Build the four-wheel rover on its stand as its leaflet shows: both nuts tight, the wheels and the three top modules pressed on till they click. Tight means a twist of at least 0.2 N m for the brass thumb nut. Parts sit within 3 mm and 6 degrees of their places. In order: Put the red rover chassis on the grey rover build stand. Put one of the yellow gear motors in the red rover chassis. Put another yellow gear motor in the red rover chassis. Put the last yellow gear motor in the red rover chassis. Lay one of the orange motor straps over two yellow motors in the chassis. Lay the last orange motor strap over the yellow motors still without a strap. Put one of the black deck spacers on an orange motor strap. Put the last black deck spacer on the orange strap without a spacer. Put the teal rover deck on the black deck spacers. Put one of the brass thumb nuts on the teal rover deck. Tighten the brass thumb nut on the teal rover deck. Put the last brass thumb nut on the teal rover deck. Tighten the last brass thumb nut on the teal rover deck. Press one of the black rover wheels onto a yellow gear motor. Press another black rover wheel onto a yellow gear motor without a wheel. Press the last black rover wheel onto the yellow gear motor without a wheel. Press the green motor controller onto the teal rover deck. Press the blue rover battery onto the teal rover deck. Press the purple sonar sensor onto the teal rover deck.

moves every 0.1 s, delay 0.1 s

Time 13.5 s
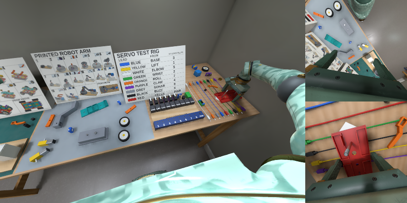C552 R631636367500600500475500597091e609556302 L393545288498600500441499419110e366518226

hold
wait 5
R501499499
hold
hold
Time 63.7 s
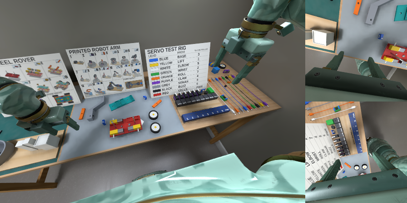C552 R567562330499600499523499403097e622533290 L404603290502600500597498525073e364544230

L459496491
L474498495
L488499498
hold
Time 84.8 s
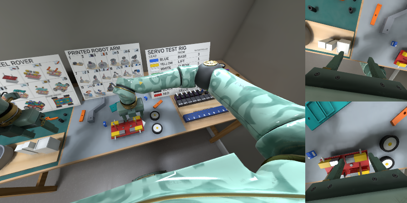C552 R475618316500600500596500527073e547553321 L392602288502600499597498525073e363542221

R514478510500512499463
R528489521500524499500
R540495530500534500500
R549499536500540500500
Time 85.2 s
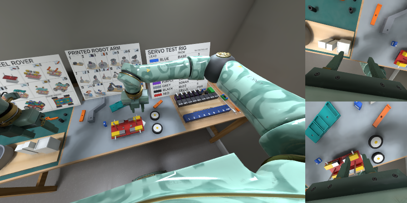C552 R486612324500600500600500495036e558550322 L392602288502600499597498525073e363542221

R551500541500542500500
R545500547500539500500
R536502549500534500500
R523508537500524500500
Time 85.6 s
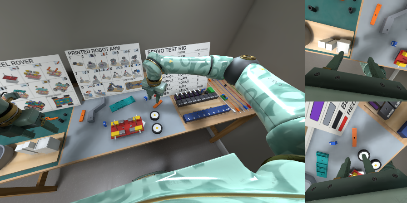C552 R504612344500600499581500442036e573552321 L391602288502600500597498525073e363542221

R513516520500513499500
R505525508
R502530502501501500500
R500525500
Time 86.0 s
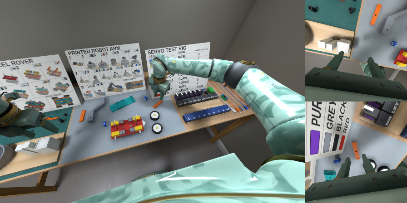C552 R508622349500600499574499432036e574557320 L391602288502600499597498525073e363542221

R500516500
R500508499
R500503499
hold
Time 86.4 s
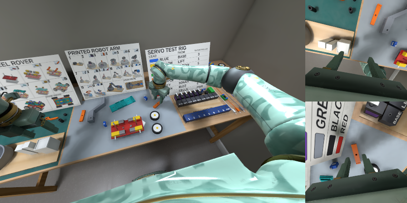C552 R508627349500600500574500432036e573560319 L391602288502600499597498525073e363542221

hold
R500505499
R500512499
R500518499
R499519499
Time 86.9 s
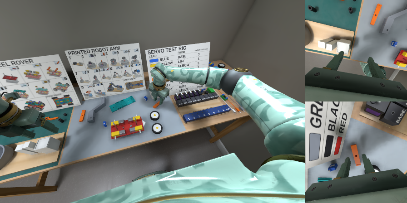C552 R508631349500600500574500432036e572562318 L391602288502600499597498525073e363542221

R499514499
R499508500500500500500
hold
hold
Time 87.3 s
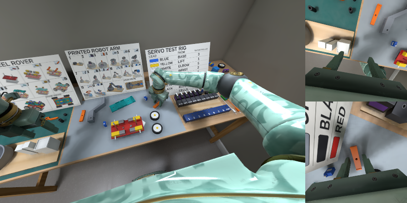C552 R507636349500600499574499432036e571565318 L391602288502600499597498525073e363542221

hold
R501499499500500500473
hold
R500500500
hold
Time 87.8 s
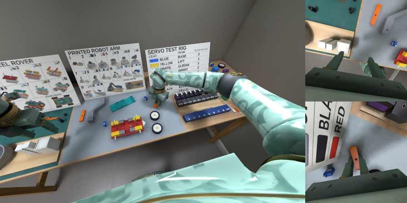C552 R507636349500600499574499432017e571565318 L391602288502600499597498525073e363542221

hold
hold
R500492500
R500482500
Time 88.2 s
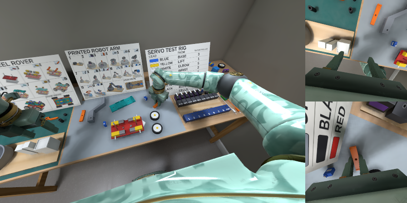C552 R507635349500600499574499432017e571564318 L391602288502600499597498525073e363542221

R500466500
R499454499
R496447493500497500500
R492447485500492500500
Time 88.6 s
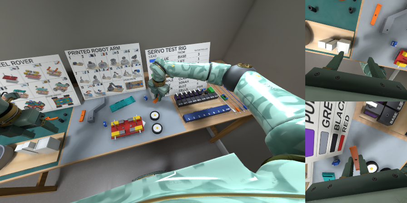C552 R507617348500600500575500434017e574555320 L391602288502600499597498525073e363542221

R486458468499483500500
R480473453499475499500
R471486449499468499500
R463495451499464499500
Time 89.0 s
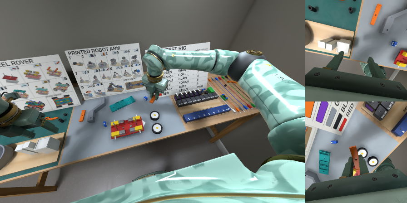C552 R498604332501600500592499462017e570547322 L391602288502600499597499525073e363542222

R460499453499462500500
R463500456499463500500
R468500463499468501500
R474503471500476501500
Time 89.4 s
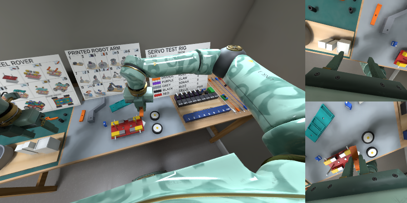C552 R483604313502600500599499513017e555545323 L392602288502600499597499525073e363542222

R484506483500486501500
R493507492500494500500
R498505498
hold
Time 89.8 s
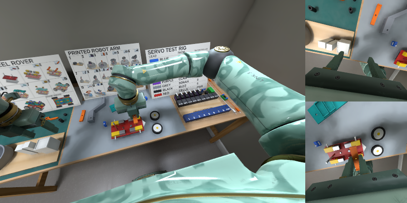C552 R478607309501600500596499527017e549546322 L391602288502600499597499525073e363542221

hold
hold
R501501500
R501503500
R500505500500501500500
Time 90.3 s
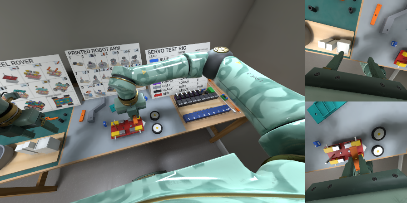C552 R479608309501600500596499526017e549546322 L391602288502600499597498525073e363542221

R499505499
R500505499
R500506499
hold
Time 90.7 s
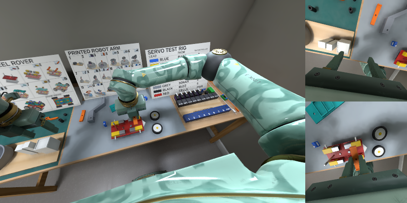C552 R478610309501600500597499526017e549548322 L391602288502600499597498525073e363542221

hold
hold
R501504500
R501509500
R500516500
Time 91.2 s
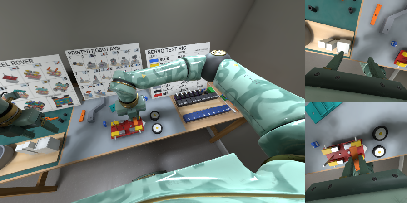C552 R478612309501600500597499526017e549550322 L391602288502600499597498525073e363542221

R500521499
R500520499
R500515500
R501510500
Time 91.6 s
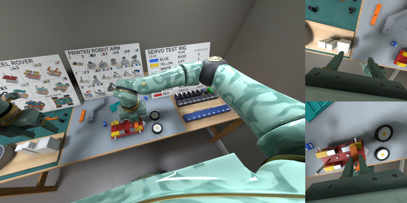C552 R478620309501600500597499526017e549554321 L391602288502600499597498525073e363542221

R501506499
R500503499
hold
hold
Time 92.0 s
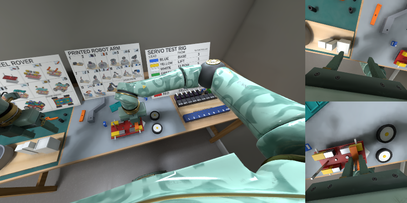C552 R478622309501600500597499526017e549555321 L391602288502600500597499525073e363542222

R500502500500500500514
hold
hold
hold
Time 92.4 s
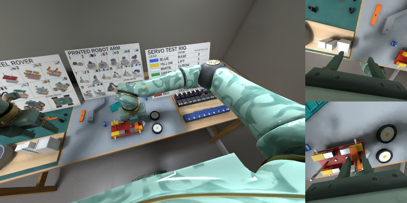C552 R478622309501600500597499526031e549555321 L391602288502600499597498525073e363542221

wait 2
R500486499 L502502507
R500473499 L504505516500501500500
R501465500 L507511530500503500500
R502465500 L510515543500504500500
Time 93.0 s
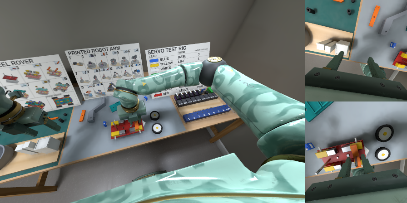C552 R478615309501600500597499526031e549550322 L393603292502600499597498524073e364544229

R509476502 L509516554500503500500
R520490505 L505514559500503501463
R538497510 L501512558501503501500
R553498513 L497511551
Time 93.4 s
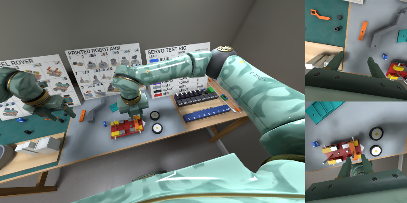C552 R484607310501600500597499526031e558545323 L395610315502600498598499519055e372548251

R560497513 L497514532
R562496513500500500500 L498519514
R562496513 L499525504
R563497513 L500527501
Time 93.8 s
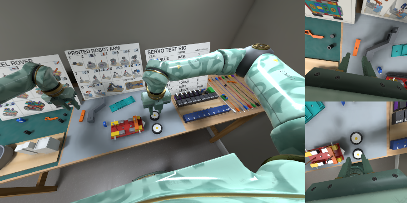C552 R509605316500600500597500526031e585542318 L394617327501600499598499518036e377552258

R564499514 L500521500
R565499516 L500513499
R565499516 L500506499
R564499515
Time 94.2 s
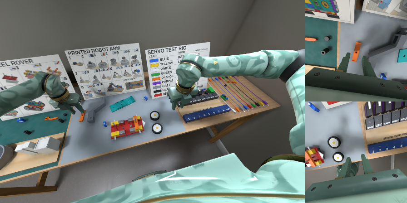C552 R536605323500600500597500526031e609540304 L394626327501600499598499519036e377556258

R562498514
R558497514 L500499500
R545498511
R529498507
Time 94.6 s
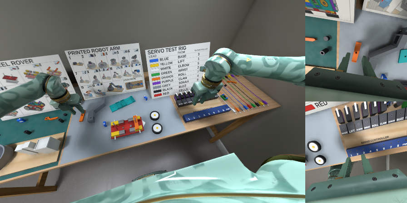C552 R561604328500600500597500525031e623539289 L394626327501600499598499519036e377556258

R514499504
hold
hold
hold
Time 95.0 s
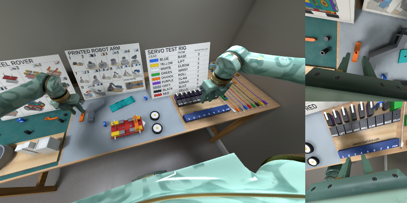C552 R566604330501600500597499526031e624539287 L394626327501600499598499519036e377556258

hold
hold
hold
L499499499
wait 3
L500506500
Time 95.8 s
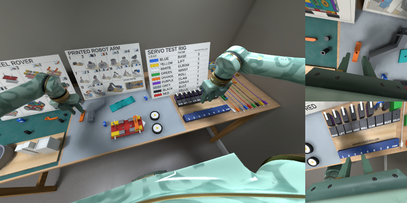C552 R566604330501600500597499526031e624539287 L394626327501600499598499519036e377556258

L500513500500501500500
L500518500
L500519500
L500515500
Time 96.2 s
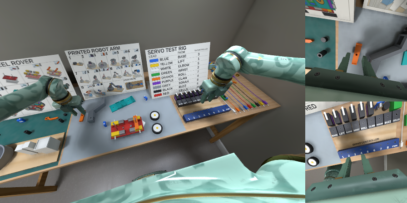C552 R566604330501600500597499526031e624539287 L394631327501600499598499518036e379559259

L500508500
hold
hold
L500500500500500500473
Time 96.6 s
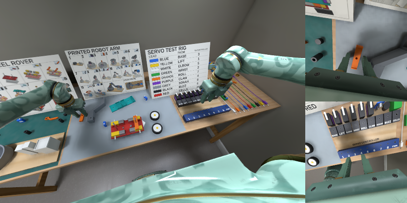C552 R566604330501600500597499526031e624539287 L394635327501600499598499518036e379560259

hold
hold
L500499499
hold
hold
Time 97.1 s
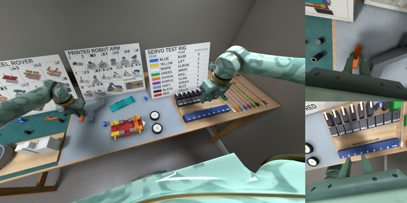C552 R566604330501600500597499526031e624539287 L394635327501600499598499518017e379560259

hold
L500491499
L500480499
L501464500
L504452499
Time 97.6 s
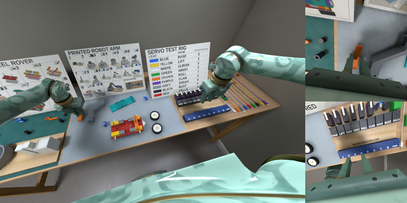C552 R566604330501600500597499526031e624539287 L394629327501600499598499518017e377556258

L514452495
L526461489499499500500
L541476482499498500500
L553488478499498499500
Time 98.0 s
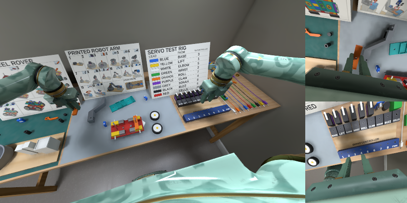C552 R566604330501600500597499526031e624539287 L402611324501600500598499519017e375549257

L558493476499498499500
L558494477500497500500
L559495476
L560496475499498499500
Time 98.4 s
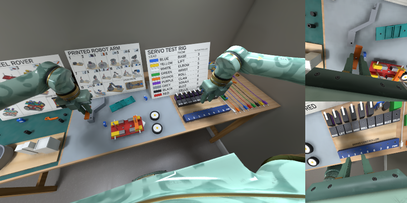C552 R566604330501600500597499526031e624539287 L426608314501600500597499522017e379550262

L558496476499498499500
L553496478499498499500
L540496484
L526498489500499500500
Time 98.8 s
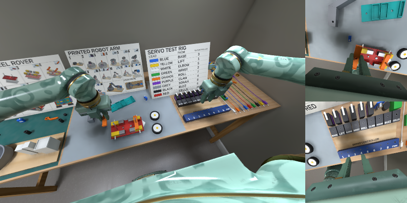C552 R566604330501600500597499526031e624539287 L449606305501600499597499525017e387553271

L513499494
hold
hold
hold
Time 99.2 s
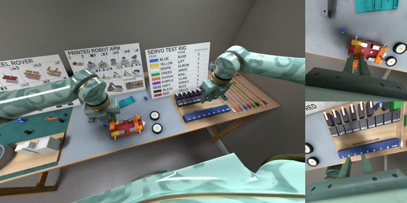C552 R566604330501600500597499526031e624539287 L453606303501600499597499525017e389553273

L500501499
L500503499
L500505499
L500505499
L500506499
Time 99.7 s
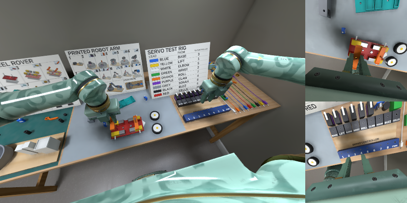C552 R566604330501600500597499526031e624539287 L453608303501600499597499526017e389554272

L500506499
L500505500
L500501500
hold
